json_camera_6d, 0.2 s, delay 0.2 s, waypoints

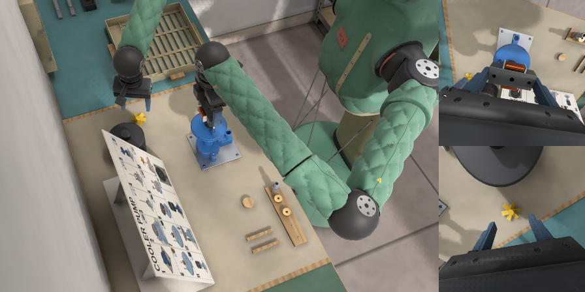R -268 -127 1521, -5 53 85, -100 -7 -2, 68. L -28 -104 1352, -5 53 85, 39 79 -47, 88. Base. Camera 1306, 5 -53 -85
{"right": {"position": [-0.268, -0.127, 1.521], "rotation": [-0.046, 0.847, -0.530, -0.998, -0.066, -0.019], "gripper": 0.068}, "left": {"position": [-0.028, -0.104, 1.352], "rotation": [0.919, -0.306, 0.248, 0.390, 0.789, -0.474], "gripper": 0.088}, "base": [0.000, 0.000, 0.000]}

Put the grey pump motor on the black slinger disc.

{"right": {"position": [-0.268, -0.127, 1.521], "rotation": [-0.050, 0.848, -0.527, -0.998, -0.068, -0.015], "gripper": 0.068}, "left": {"position": [-0.029, -0.100, 1.359], "rotation": [0.919, -0.306, 0.248, 0.391, 0.788, -0.475], "gripper": 0.076}, "base": [0.000, 0.000, 0.000]}
